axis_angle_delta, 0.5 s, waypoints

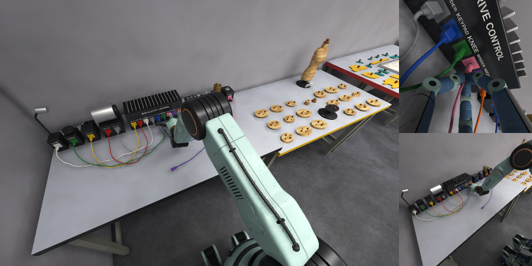R 738 91 47, 94 -5 -33, 14 -85 51, 2, tips 0 -9 147, 7 4 147, -8 5 147. Base. Camera 46 181 681, 62 -24 -75, -37 -93 0

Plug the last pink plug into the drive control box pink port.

position: 0.2 -0.1 -0.1; gripper: 0.0; thumb: 0.0 0.3 -0.2; index: 0.1 -0.1 -0.2; middle: 0.4 -0.4 -0.3
